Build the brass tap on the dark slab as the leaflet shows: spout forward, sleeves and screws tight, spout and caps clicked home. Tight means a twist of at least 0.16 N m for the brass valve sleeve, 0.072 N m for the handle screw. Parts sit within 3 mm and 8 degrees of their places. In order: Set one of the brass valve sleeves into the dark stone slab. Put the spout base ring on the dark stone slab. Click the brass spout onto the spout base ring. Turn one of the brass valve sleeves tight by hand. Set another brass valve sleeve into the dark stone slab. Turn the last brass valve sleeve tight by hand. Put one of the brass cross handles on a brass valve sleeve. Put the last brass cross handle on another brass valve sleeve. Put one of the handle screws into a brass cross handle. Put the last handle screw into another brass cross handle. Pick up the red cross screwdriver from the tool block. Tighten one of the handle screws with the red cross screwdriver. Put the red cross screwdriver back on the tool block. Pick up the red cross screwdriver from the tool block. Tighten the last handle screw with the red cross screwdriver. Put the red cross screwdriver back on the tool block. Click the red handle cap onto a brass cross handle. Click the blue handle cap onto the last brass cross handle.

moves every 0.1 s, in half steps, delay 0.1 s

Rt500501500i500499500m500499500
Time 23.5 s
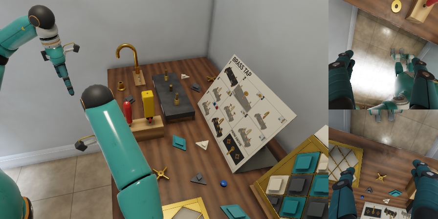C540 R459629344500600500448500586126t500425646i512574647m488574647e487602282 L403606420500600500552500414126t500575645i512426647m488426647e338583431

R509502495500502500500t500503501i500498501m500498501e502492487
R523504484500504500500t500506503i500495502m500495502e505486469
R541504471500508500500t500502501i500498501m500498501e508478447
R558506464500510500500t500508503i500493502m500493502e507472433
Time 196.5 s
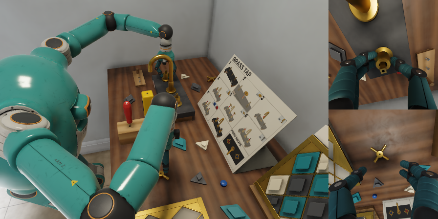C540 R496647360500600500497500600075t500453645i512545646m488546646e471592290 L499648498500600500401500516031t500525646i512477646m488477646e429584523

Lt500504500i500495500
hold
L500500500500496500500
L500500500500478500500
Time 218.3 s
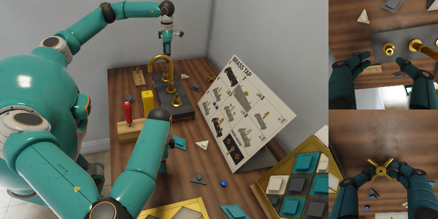C540 R492659359499600500482500598027t500477645i512522646m488520646e471598289 L501624504500600500503500400057t500538645i512463646m488464646e429573521

R528466528500492500500
R533458536500490500500
R539452542500488500500
R539450547500486500500
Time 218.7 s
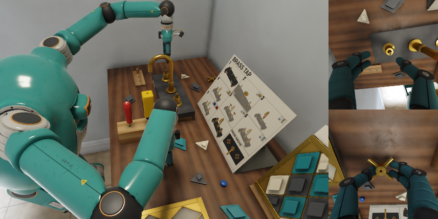C540 R499651366499600500476500597027t500477645i512522646m488520646e476596297 L501624504500600500503500400057t500538645i512463646m488464646e429573521

R538456552499486498500
R538462557499484498500
R538466561500482500500
R539466565502480499500
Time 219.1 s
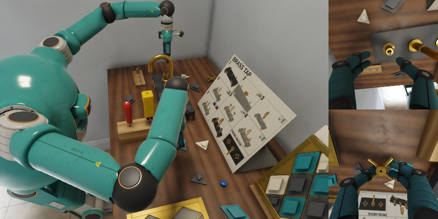C540 R508642378499600500464500593027t500477645i512522646m488520646e483594310 L501624504500600500503500400057t500538645i512463646m488464646e429573521

R539466570502480499500e526480575
R539466574499480498500 Le497492499
R536468576499480498500
R530474578502480499500
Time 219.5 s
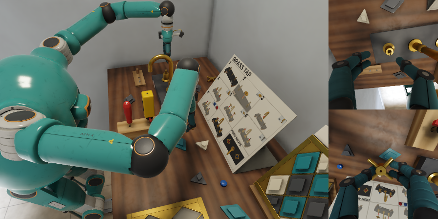C540 R516634393499600500451500587027t500477645i512522646m488520646e488590328 L501624504500600500503500400057t500538645i512463646m488464646e428572521

R520482574502480499500
R513488574499478498500
R502494571499476498500
R492498570500474500500
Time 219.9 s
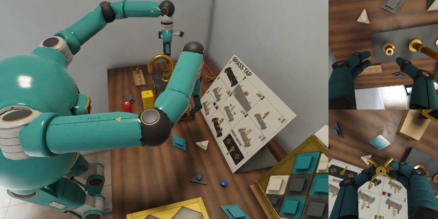C540 R520631410499600499437500578027t500477645i512522646m488520646e489588346 L501624504500600500503500400057t500538645i512463646m488464646e428572521

R481500574500474500500
R473500581500474500500
R470502583501472502500
R471500580501474502500
